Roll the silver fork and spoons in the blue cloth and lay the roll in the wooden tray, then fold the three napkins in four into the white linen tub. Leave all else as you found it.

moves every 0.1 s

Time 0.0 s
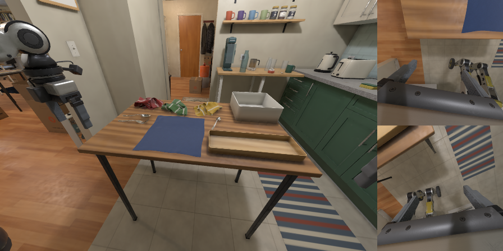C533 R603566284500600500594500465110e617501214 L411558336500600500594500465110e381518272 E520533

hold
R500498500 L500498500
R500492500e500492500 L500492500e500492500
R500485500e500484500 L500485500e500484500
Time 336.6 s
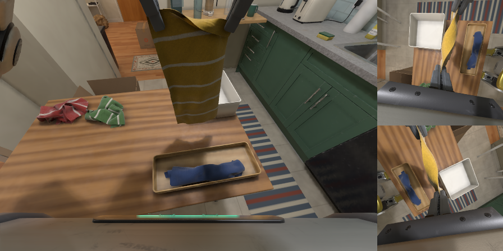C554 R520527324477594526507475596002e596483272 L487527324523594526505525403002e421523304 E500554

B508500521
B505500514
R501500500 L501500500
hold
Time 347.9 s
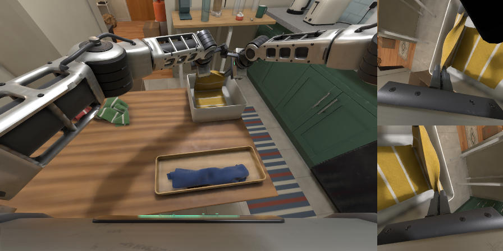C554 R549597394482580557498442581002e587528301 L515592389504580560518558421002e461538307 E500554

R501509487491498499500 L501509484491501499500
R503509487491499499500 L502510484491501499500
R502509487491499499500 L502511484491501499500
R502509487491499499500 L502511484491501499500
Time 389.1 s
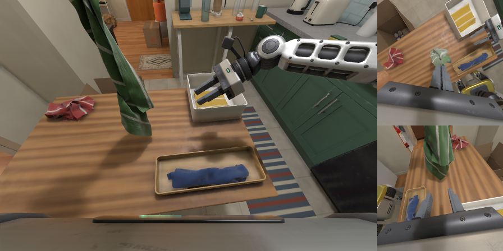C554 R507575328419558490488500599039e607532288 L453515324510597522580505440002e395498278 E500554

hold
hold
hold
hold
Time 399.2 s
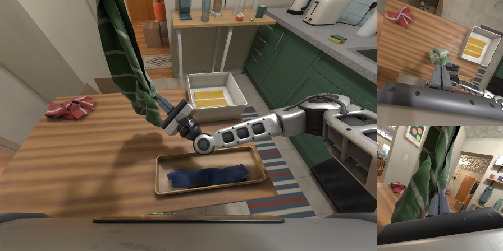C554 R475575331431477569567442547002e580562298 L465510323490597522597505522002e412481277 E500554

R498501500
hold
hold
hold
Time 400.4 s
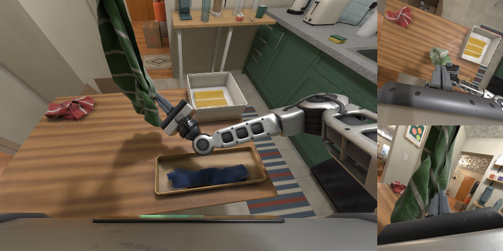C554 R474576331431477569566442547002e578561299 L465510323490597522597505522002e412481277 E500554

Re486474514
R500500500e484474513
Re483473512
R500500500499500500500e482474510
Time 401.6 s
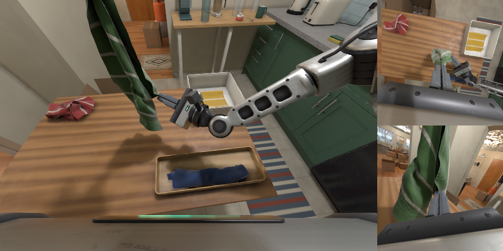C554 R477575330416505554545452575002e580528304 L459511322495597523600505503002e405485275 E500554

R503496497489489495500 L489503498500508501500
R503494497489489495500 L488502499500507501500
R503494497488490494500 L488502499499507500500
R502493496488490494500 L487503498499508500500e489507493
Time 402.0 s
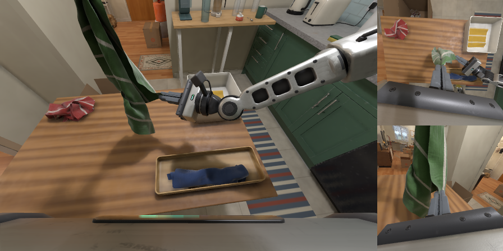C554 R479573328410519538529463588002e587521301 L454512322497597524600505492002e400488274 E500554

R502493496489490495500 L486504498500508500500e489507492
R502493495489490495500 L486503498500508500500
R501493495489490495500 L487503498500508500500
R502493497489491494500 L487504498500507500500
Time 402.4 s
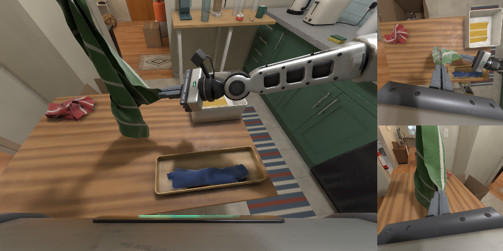C554 R479569326407531520513477596002e596528297 L448513321500597524598505480002e395491271 E500554

R505494498490492494500 L487504498500507500500
R503492495489491495500 L486504498499508500500
R500490494492493494500 L484504498500509501500
R500489495497497493500 L483505498502511501500
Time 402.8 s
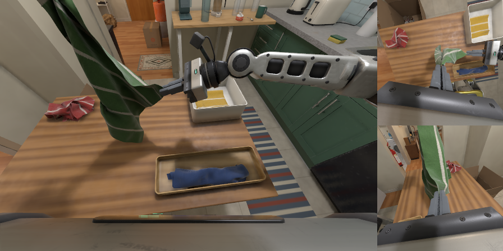C554 R480566325409541505501491600002e597538296 L442515320502597523595505469002e390495269 E500554

R500488497501500492500 L482505496503512501500
R501487497501501492500 L481506495503513502500
R501485496501502492500 L480507495503513502500
R500484496501502492500 L479508494503513502500
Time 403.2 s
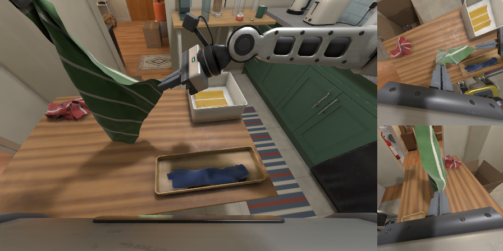C554 R481560323414551506501490599002e596526296 L434518318505596527587509452002e384502264 E500554

R500483496501502492500 L478508493503512501500
R500483496501501492500e493470498 L478508492503512501500
R501483496502501492500e493471497 L478509492503513502500
R500482495502502492500 L478509492503513502500
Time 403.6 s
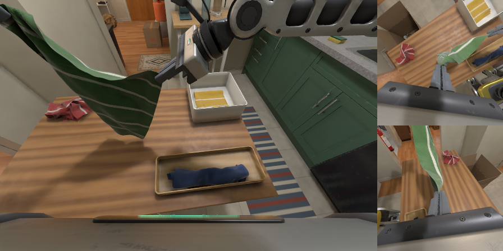C554 R481553322421561509502487599002e593514296 L425521315509595531576514437002e377510257 E500554

R500483495501502492500 L479509492503513501500
R500484495501501492500 L479508492503513501500
R499485495501501492500 L480508492503512501500
R498485494502502492500 L481508492503511501500
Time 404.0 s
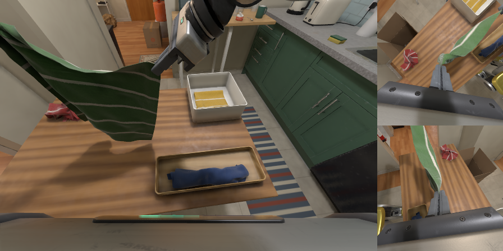C554 R481546320429570513503485599002e589504294 L416525312513593533563518424002e373518249 E500554

R495486493503501493500 L481508491503510500500
R494486493503501493500 L481508491503510500500
R492486492503501493500 L481509491503511500500
R490486491503501493500e480476493 L482509490503511499500
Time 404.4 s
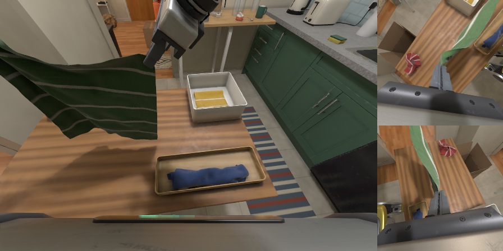C554 R478540316438576517503481598002e583495293 L407529308519592535550522416002e371526241 E500554

R488487491503501492500e477476493 L482508490503510499500
R486487490503501492500 L482508490503510500500
R485486490503502493500 L482509490503511500500
R485487490503502493500 L482509489503511499500
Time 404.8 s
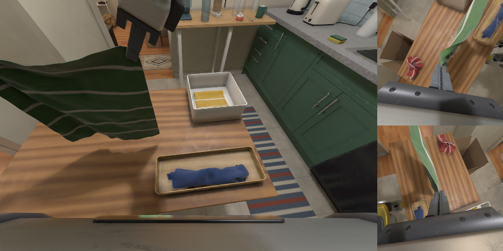C554 R473534312447582522503476597002e573486290 L400533303525590536536525410002e370533234 E500554

R484487489503501493500 L482508488503510499500e502517489
R483487488503501493500 L483509488503510500500e501516489
R488491492502501495500 L488506492502508500500
R495496496e491499501
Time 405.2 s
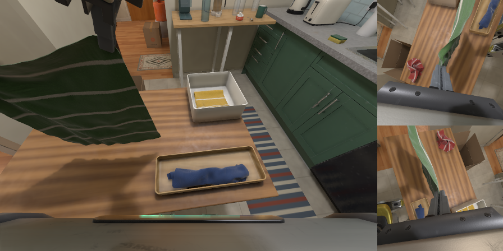C554 R466528308456586526502472596002e563480286 L393535299532588535523529407002e371538229 E500554

hold
hold
L500501500
hold
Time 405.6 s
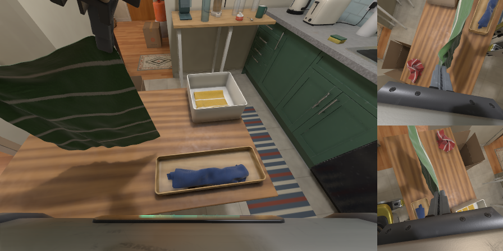C554 R466528308456586526502472596002e562481287 L393536299531588535523529407002e371538229 E500554

hold
hold
hold
hold
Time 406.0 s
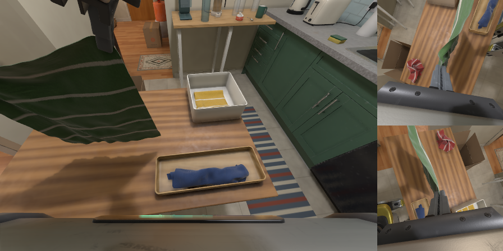C554 R466528308456586526502472596002e562481287 L393536299531588535523529407002e371538229 E500554

hold
hold
hold
hold
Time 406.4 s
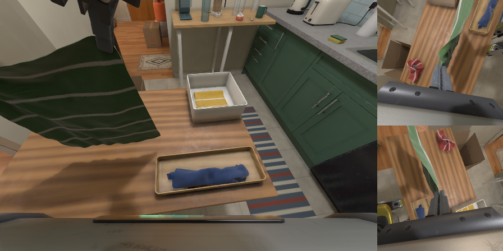C554 R466528308456586526502472596002e562481287 L393536299531588535523529407002e371538229 E500554

hold
hold
hold
hold
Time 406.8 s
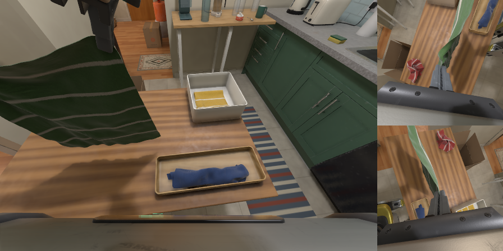C554 R466528308456586526502472596002e562481287 L393536299531588535523529407002e371538229 E500554

hold
hold
hold
hold
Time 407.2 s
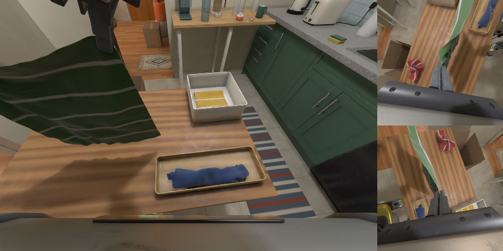C554 R466528308456586526502472596002e562481287 L393536299531588535523529407002e371538229 E500554

hold
hold
hold
hold
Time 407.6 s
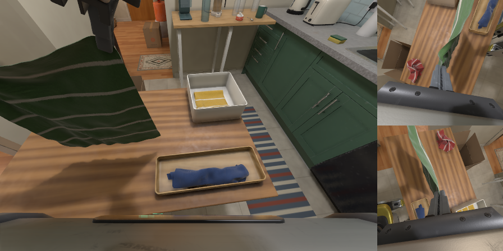C554 R466528308456586526502472596002e562481287 L393536299531588535523529407002e371538229 E500554

hold
hold
E500494
E500477
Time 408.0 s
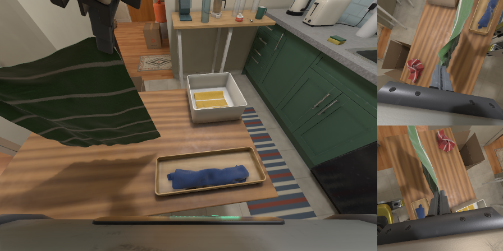C553 R466529308456586526502472596002e562481287 L393536299531588535523529407002e371539229 E500554

E500450
E500418
E500389
E527392
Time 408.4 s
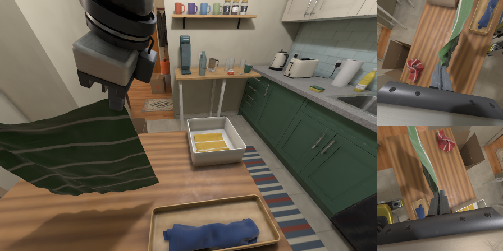C533 R466536306456586526502472596002e562488285 L393543297532588535523529407002e371546227 E500533

E579428
E625465
E613525
E571576
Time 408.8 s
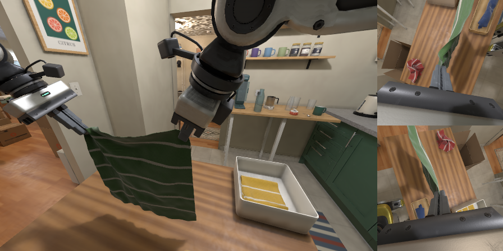C526 R502538313471586542543472586002e580490253 L431546336543588518482529406002e382548281 E525527

E530606
E509605
E503583
E501552
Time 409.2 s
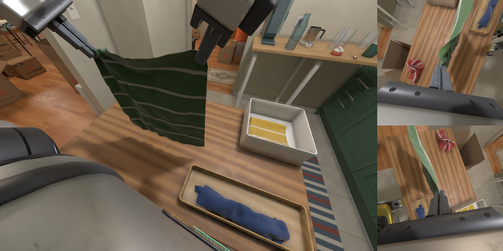C550 R507529314474586544548472583002e581482250 L438537342544588516476529407002e385540290 E529551

hold
hold
hold
hold
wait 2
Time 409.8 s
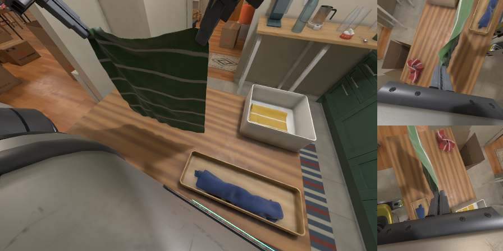C554 R507528315474586544548472583002e581481251 L438536342544588516476529407002e385538291 E529554

R501501516500499499500 L500500517
R502501532499499499500 L500501533500500501500
R503502539498500499500 L501502539500500502500
R503502536499500499500 L501502537500500502500
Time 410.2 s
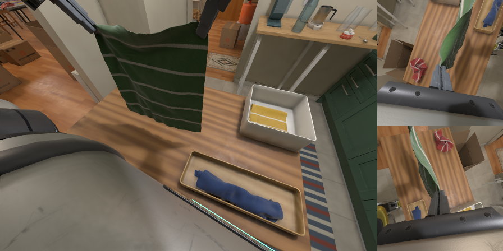C554 R508529325474587542547474584002e578485257 L438536353543589515475528407002e387533296 E529554

R503502531e486510515 L501502532500501502500
R503503529500500499500e485509514 L500503530
R502504527499499499500e485510514 L500504528500500501500
R501504524 L500504525500500502500
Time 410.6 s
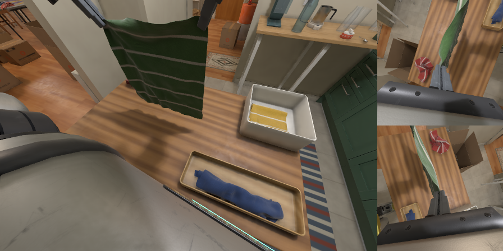C554 R509530338475588540546474585002e572489264 L438537366542590514474527407002e392527303 E529554

R502505521499500500500 L500504522
R502505518499500499500 L500504519500500502500
R501506515 L500506515500500502500
R500506512499500499500 L500506512
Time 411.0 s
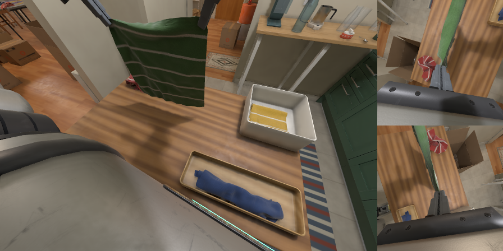C554 R509532347476589539545475586002e566494269 L438540375539591514473525407002e395524307 E529554

R501507507 L500506508500500501500
R501508504499499499500 L500508505500501502500
R501511502498499500500 L500512501499501502500
R500516500497499501500 L500516499497501501500
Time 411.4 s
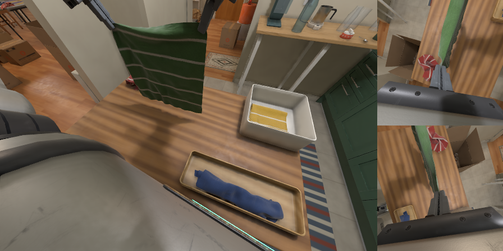C554 R510535349476590537544476586002e565497271 L438542377537592513471525407002e396524309 E529554

R499520499497498501500 L499520499497501501500
R499521498497498501500e503507503 L499521499497501501500
R499518497498499501500 L499518497497501501500
R498514495498499501500 L498514494498501501500
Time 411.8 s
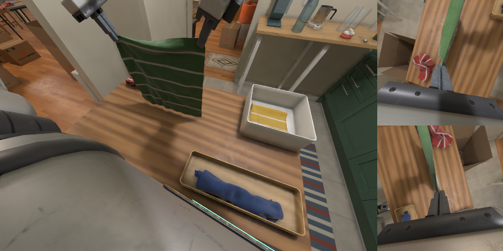C554 R509544348474591532543481588002e566500272 L438552376536593508470520407002e396525308 E529554

R497512492498499501500 L497513492498501501500
R497512490498499501500 L496512490498501501500
R496513488498499501500 L496513489497501501500
R495515487497499501500 L495515488497501501500
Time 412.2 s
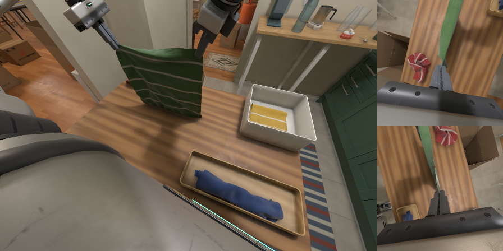C554 R508550344472591530542484589002e569502272 L437557372534594505468516407002e394528306 E529554

R495516486497499501500 L494516486497501501500
R494516484497499501500 L494516485
R493516482498499501500e506499498 L494516483498501501500
R493517482498499501500 L493516482497501501500
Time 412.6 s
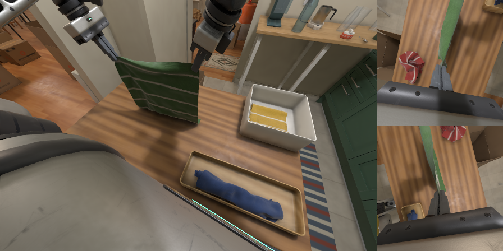C554 R505557337470592526541488590002e572503272 L434564366533594501467513406002e390531301 E529554

R493517481497498501500 L493516482497501501500
R493517480 L493517482497501501500
R493517480497499500500e503501499 L492517481497501501500e493512486
R492517480497499501500e502500499 L492516481
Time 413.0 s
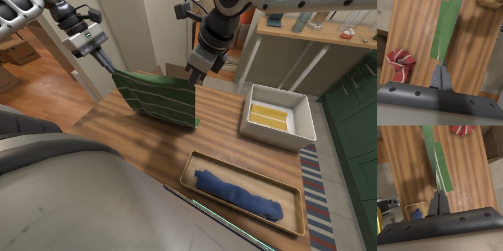C554 R502565329469593522540492591002e574503271 L431572358532595497466508406002e386535295 E529554

R492516481497499501500 L493516483498501501500
R493515482498499501500 L493516483497501501500
R493515483498498501500 L494515483497501501500
R493515483497498501500 L493514483497501501500
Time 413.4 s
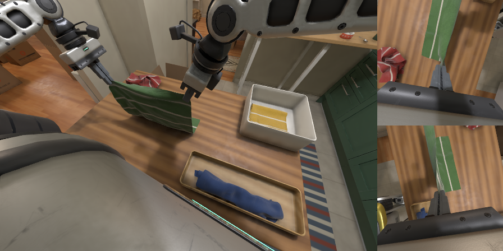C554 R499571321467593518538495592002e575504271 L428578350531595493464505407002e384539288 E529554

R494514482497499501500 L493514484497501501500
R494514483497499501500 L494514484497501501500
R494514484497499501500 L494514483497501501500
R493514483497499501500 L494513484497501501500
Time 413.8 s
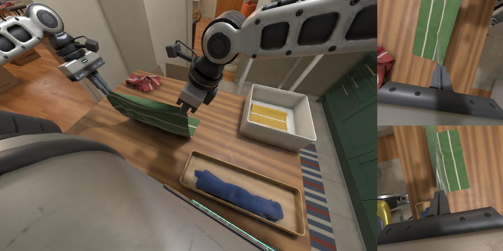C554 R496577314466593514537500593002e575506272 L425584343529595489463500407002e382541283 E529554

R493513483497499501500e498501501 L494513484497501501500
R494513484497498501500e498501501 L493513484497501501500
R494512484497498501500 L493513484497501501500
R494512483497499501500 L494513484497501502500e498506488
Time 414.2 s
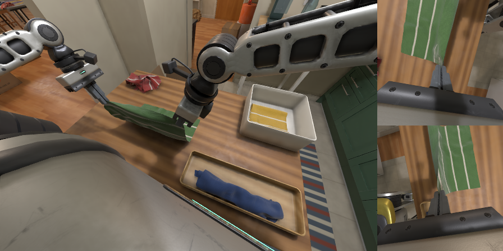C554 R493583307464593509535504594002e574507273 L422590336527595484462496408002e381543278 E529554

R494512484497499501500 L494512484497501502500
R494512485498499501500 L494511486497501501500
R496507491498499501500 L496507491
hold
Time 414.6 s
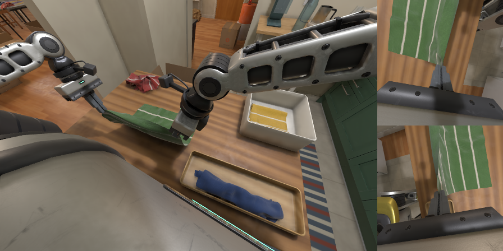C554 R491588301463593505534508594002e573509274 L420595331526595481461492408002e381544274 E529554

L500500500
hold
hold
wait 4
R504503507 L503502505499501500500
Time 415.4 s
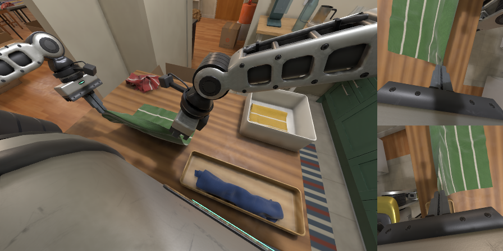C554 R491587301463593505533508594002e573509274 L420595331526595481461492408002e380544274 E529554

R508505514499500501500 L507505510498501501500
R510507518498500502500 L508507514
R509507518498499501500 L508507514498501501500
R509507517498499501500 L508507513498501501500
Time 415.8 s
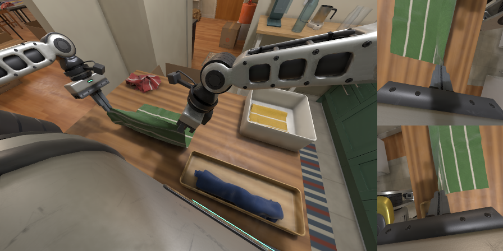C554 R495590308461592503533511594002e576515275 L423597336524594478460489409002e382541282 E529554

R509508517 L508508513498501501500
R511510519499500501500e501511502 L509509514
R512511519e499512503 L510509515499500501500
R512512519499499500500e499515503 L510510515
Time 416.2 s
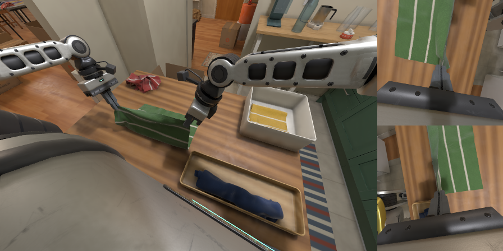C554 R499594315460592501532513594002e577521276 L427601342523594475459486410002e385538291 E529554

R512513520 L510511516499500500500
R511514520499500500500 L510512516499501500500
R511514519499500501500 L510513515
R510514519 L509512515
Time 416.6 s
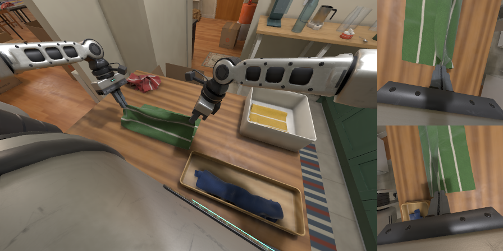C554 R504600324459591499531515594002e576529277 L431606348522594474458485410002e390534300 E529554

R509515517499500500500 L507512514499500501500
R507515516 L506512513
R506515515499499500500 L505512512499500500500
R506516514 L504512511499500500500
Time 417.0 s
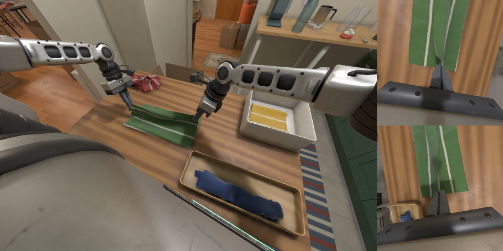C554 R508607331459591497530516594002e573536278 L434612354522594472459483411002e396532308 E529554

R505517514499500501500 L504512511
R505517513 L504512511499501501500
R504516512499500500500 L504512510
R505515511499499500500 L504511508
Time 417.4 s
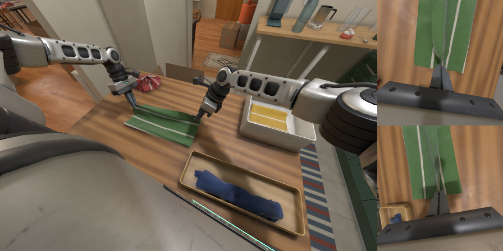C554 R510614337459591496530518594002e567543279 L436617359520593470458481411002e402532315 E529554

R504514510 L503509507499500500500
R503514508499500500500 L502507506e510506508
R502512509499499501500 L502506506498501501500
R500508510500498501500e471516499 L502505504498501501500
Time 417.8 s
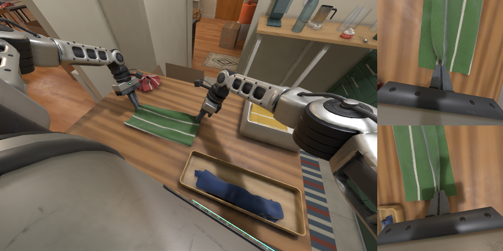C554 R511619341458590494529520594002e558549279 L437620362520593469457479412002e406534319 E529554

R502510505498499500500e469518495 L502504503498501501500
R503511499 L501503502
R502506498
R501500500500500500500
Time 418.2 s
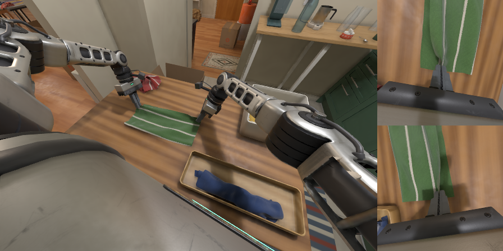C554 R512623342458590492528521594002e551555278 L438622362519592467457477413002e409535321 E529554

hold
hold
hold
hold
R500500502502501499515 L500500502500499500514
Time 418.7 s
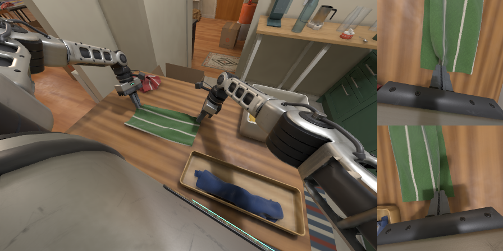C554 R512623342457590492528521594002e551555278 L438621362519592467457477413002e409535321 E529554

R500500502505503498513 L500500503501499499528
R502500503506503497500 L501500504502499499500
R502500503507503497505 L502500505502499499506
R501499505508503497500 L502498506502499499500
